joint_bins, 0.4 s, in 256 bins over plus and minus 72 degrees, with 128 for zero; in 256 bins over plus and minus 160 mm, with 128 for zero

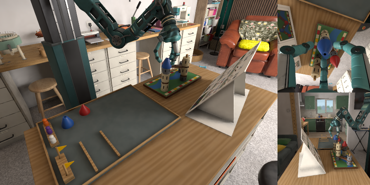R joints -20 33 100 -30 -102 -145, 551 110 193, 1 1 -100, -86 51 -1, 57, tips 0 -37 152, 32 19 152, -31 18 152. Torso joints 720. Base. Camera 829 -546 470, -47 68 -56, 83 56 -2

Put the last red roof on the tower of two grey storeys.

134 128 137 114 123 147 99 128 128 128 128 128 128 127 128 128 128 128 128 128
